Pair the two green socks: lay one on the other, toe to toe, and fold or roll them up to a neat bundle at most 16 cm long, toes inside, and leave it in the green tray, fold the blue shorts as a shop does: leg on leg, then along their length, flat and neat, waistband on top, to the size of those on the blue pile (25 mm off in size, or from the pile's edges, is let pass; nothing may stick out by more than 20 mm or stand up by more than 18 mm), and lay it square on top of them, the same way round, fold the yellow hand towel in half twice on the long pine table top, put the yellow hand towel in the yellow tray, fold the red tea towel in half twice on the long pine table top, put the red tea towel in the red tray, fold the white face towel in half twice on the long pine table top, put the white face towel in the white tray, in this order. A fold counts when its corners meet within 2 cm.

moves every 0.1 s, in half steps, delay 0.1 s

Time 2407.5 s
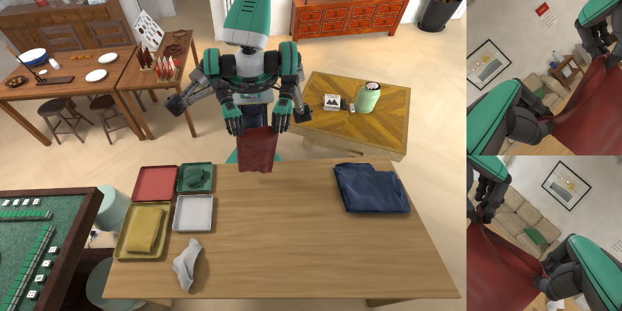C552 R492677423514590459529456415000t517533624i521549625m504546625r488547622l473549609e407686489 L529677423484590459532544584000t515467624i521452625m504454626r488453622l472451609e577718489

hold
B498500500
B488501500
L501498502 B472502500
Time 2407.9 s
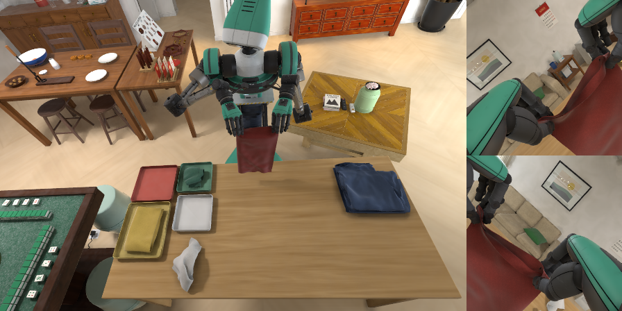C552 R492677424514590459529456415000t517533624i521549625m504546625r488547622l473549609e407686489 L529677424484590459532544584000t515467624i521452625m504454626r488453622l472451609e577718490

B459502501
B455502501
B459502500
B472502500
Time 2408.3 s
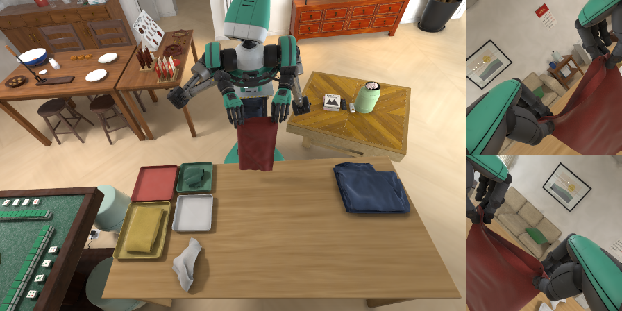C552 R494676442514590458530456415000t517533624i521549625m504546625r488547622l473549609e408686504 L531676442484589458532545584000t515467624i521452625m504454626r488453622l472451609e578718505

hold
hold
hold
hold
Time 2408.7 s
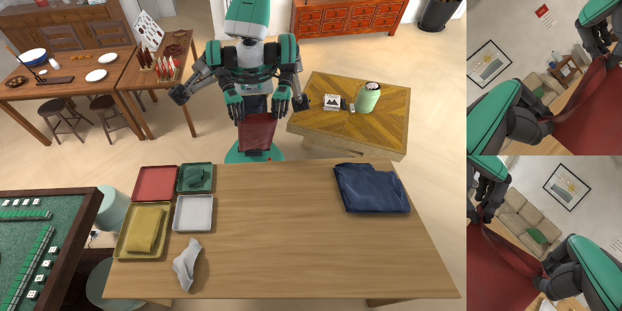C552 R494677445514590459530456415000t517533624i521549625m504546625r488547622l473549609e409686511 L531678445484590459532544584000t515467624i521452625m504454626r488453622l472451609e579718512

hold
hold
hold
hold
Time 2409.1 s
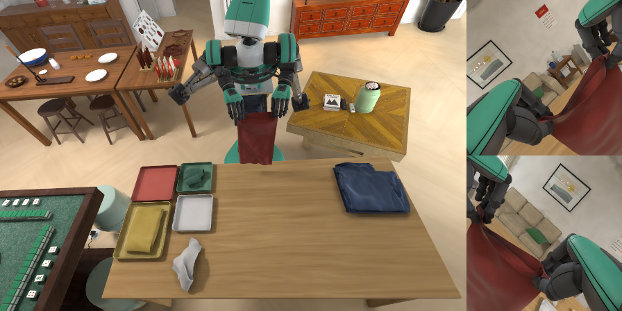C552 R494676447514590458530456415000t517533624i521549625m504546625r488547622l473549609e409686511 L531677447484590458532545584000t515467624i521452625m504454626r488453622l472451609e578718512

hold
hold
hold
hold
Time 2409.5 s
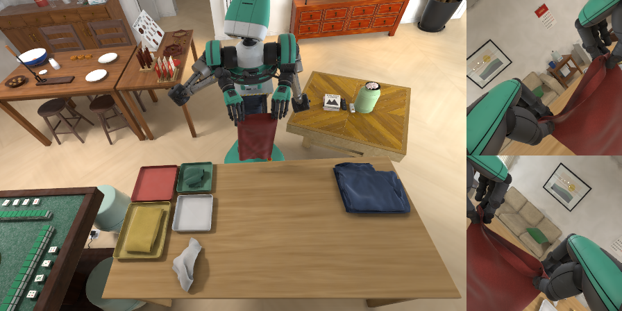C552 R494677445514590459530456415000t517533624i521549625m504546625r488547622l473549609e409686511 L531677445484590459532544584000t515467624i521452625m504454626r488453622l472451609e578718512

hold
hold
hold
R500502506503500501500 L500502504502500499500
